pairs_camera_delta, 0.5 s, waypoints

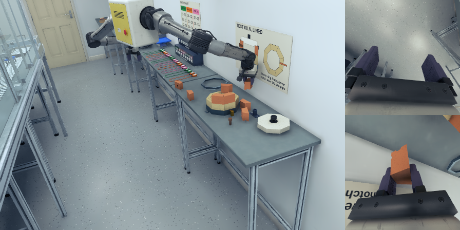R 457 -204 1636, 26 69 68, -86 -15 49, 31. L -337 -493 2413, 11 87 48, 88 13 -46, 94. Base. Camera 1636, -12 -87 -48

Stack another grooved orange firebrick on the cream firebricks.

R: position x=-11 y=-20 z=-11 rotation rx=+0.3 ry=+1.3 rz=+0.9 grip=-10 | L: position x=+0 y=+0 z=+0 | base forward=+0 left=+0 turn_left=+0.0
